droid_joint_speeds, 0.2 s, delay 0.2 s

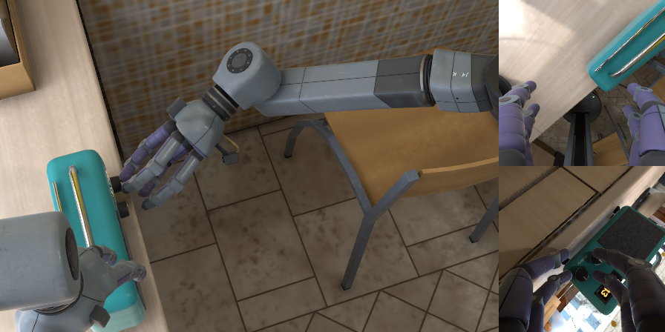R joints 76 66 -107 78 -4 51 28, 717 -256 946, 33 87 -37, -50 50 71, 38, tips 22 -29 176, 22 28 176, -22 28 176, -22 -28 176. L joints 91 23 -73 76 -93 107 -37, 620 -3 1126, 0 0 -100, 0 -100 0, 151, tips 22 88 176, 22 -88 176, -22 -88 176, -22 88 176. Torso joints 641. Camera 388 82 1961, 16 -40 -90, -89 -44 4

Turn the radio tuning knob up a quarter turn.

[0.01, -0.04, 0.01, -0.01, -0.01, -0.03, 0.03, 0.75, 0.000, 0.000, 0.000, 0.000, 0.000, 0.000, 0.000, 0.000, 0.000, 0.000, 0.000, 0.000, 0.00, 0.00, 0.00, 0.00, 0.00, 0.00, 0.00, 0.00, 0.000, 0.000, 0.000, 0.000, 0.000, 0.000, 0.000, 0.000, 0.000, 0.000, 0.000, 0.000, 0.000]
